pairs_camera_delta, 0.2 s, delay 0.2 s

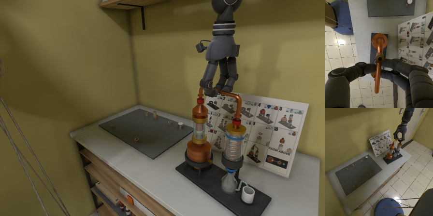R 176 -43 548, 4 91 41, 76 -29 59, 8, tips 0 -16 159, 15 14 160, -15 14 160. Base. Camera 535, -5 -92 -38

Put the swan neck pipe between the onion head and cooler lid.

position x=+0 y=+3 z=+1 grip=-8 thumb thumb_x=+0 thumb_y=+3 thumb_z=-1 index index_x=+0 index_y=-3 index_z=-2 middle middle_x=+0 middle_y=-4 middle_z=-2 | base forward=+0 left=+0 turn_left=+0.0
